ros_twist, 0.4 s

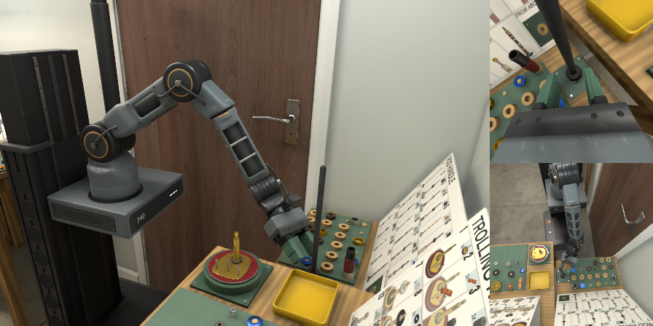R 651 -50 69, 69 -46 -56, -55 -84 0, 43. Base. Camera 762 -742 567, -33 87 -37, 93 36 1

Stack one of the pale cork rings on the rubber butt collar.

twist: {linear: {x: 0.031, y: 0.071, z: 0.042}, angular: {x: 0.01, y: 0.00, z: 0.52}}
gripper: {position: 0.045}
cmd_vel: {linear: {x: 0.000, y: 0.000}, angular: {z: 0.000}}
